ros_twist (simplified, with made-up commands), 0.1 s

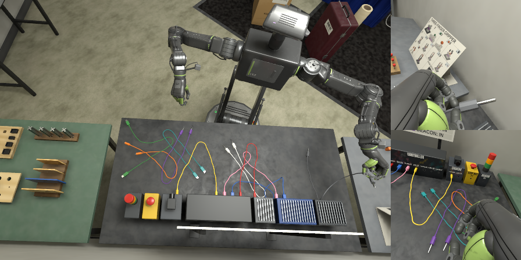R 360 -347 231, 4 38 -93, 100 -7 1, 4, tips 17 33 106, 18 61 108, 6 44 74, -10 40 66, -21 39 59. L 528 557 310, 79 -1 -62, 0 -100 1, 0, tips 16 -37 106, 19 -53 109, 7 -45 63, -10 -43 56, -22 -42 51. Base. Camera 949 -183 1258, -40 -7 -92, -29 96 6

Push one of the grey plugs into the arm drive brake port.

right_twist: {linear: {x: 0.000, y: 0.000, z: 0.000}, angular: {x: 0.00, y: 0.00, z: 0.00}}
right_gripper: {position: 0.004}
right_thumb: {thumb_x: 0.000, thumb_y: 0.000, thumb_z: 0.000}
right_index: {index_x: 0.000, index_y: 0.000, index_z: 0.000}
right_middle: {middle_x: 0.000, middle_y: 0.000, middle_z: 0.000}
right_ring: {ring_x: 0.000, ring_y: 0.000, ring_z: 0.000}
right_little: {little_x: 0.000, little_y: 0.000, little_z: 0.000}
left_twist: {linear: {x: -0.027, y: -0.034, z: -0.143}, angular: {x: 0.01, y: 0.31, z: 0.17}}
left_gripper: {position: 0.000}
left_thumb: {thumb_x: 0.000, thumb_y: 0.000, thumb_z: 0.000}
left_index: {index_x: 0.000, index_y: 0.000, index_z: 0.000}
left_middle: {middle_x: 0.000, middle_y: 0.000, middle_z: 0.000}
left_ring: {ring_x: 0.000, ring_y: 0.000, ring_z: 0.000}
left_little: {little_x: 0.000, little_y: 0.000, little_z: 0.000}
cmd_vel: {linear: {x: 0.000, y: 0.000}, angular: {z: 0.00}}
